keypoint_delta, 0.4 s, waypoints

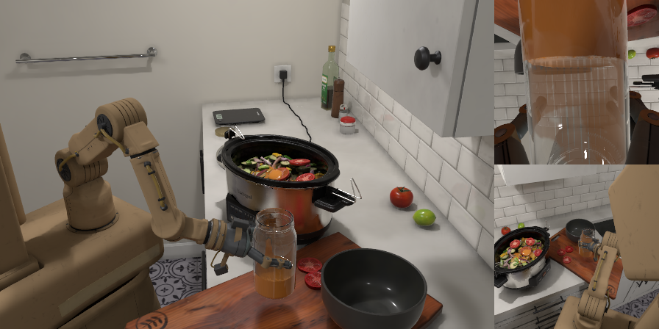R 53 561 768, 93 37 10, -10 0 99, 72, tips 0 -43 122, 10 45 123, -10 42 123. Camera 724, -1 43 90, 100 3 0

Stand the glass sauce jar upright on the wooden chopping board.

R490546480497504513501503484t500530496i500473498m500473497
